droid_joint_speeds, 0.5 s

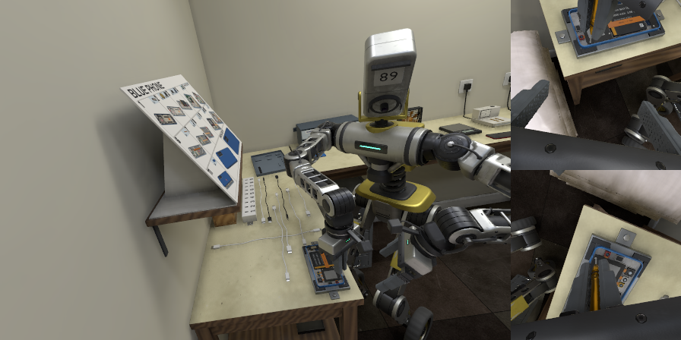R joints 88 -12 -86 54 -94 92 -22, 471 118 59, 1 0 -100, 100 -3 1, 9. L joints 44 71 -44 120 96 -64 -27, 410 206 68, 24 -56 -79, -92 -39 0, 110. Torso joints 330. Base. Camera 899 425 612, -51 -75 -41, -77 62 -17

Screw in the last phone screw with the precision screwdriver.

[-0.06, 0.00, 0.08, 0.01, -0.10, 0.04, 2.03, 1.00, -0.01, 0.00, 0.00, 0.00, -0.01, 0.01, -0.01, 0.00, 0.004, 0.000, 0.000, 0.000]
